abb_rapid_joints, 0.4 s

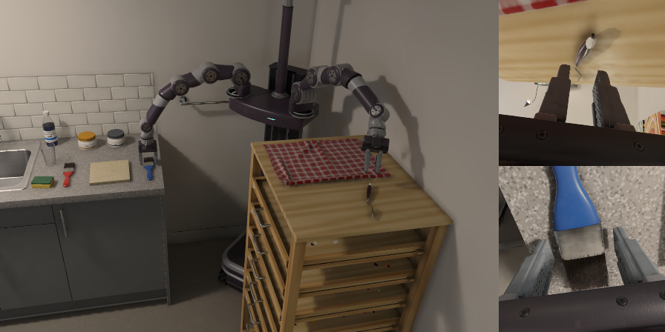R joints 41 83 15 48 1 33 93, 433 -511 27, 1 -1 -100, 71 -70 1, 68. L joints 58 42 13 55 39 41 -61, 481 684 450, 64 23 -74, -34 94 0, 28. Torso joints 983. Camera 1979 1026 1334, -74 -43 -52, -53 85 5
T_ROB_R: MoveAbsJ [41.1,83.3,14.9,48.3,0.7,32.6,93.0], vmax, fine, tool0;
T_ROB_R: g_MoveTo 68.1;
T_ROB_L: MoveAbsJ [58.0,41.9,13.5,54.7,39.4,41.1,-61.4], vmax, fine, tool0;
T_ROB_L: g_MoveTo 28.0;
Set_torso [982.6];

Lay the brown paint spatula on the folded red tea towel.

T_ROB_R: MoveAbsJ [39.6,70.8,18.7,58.3,-2.2,31.5,92.9], vmax, fine, tool0;
T_ROB_L: MoveAbsJ [58.0,42.0,13.4,54.6,39.4,41.1,-61.4], vmax, fine, tool0;
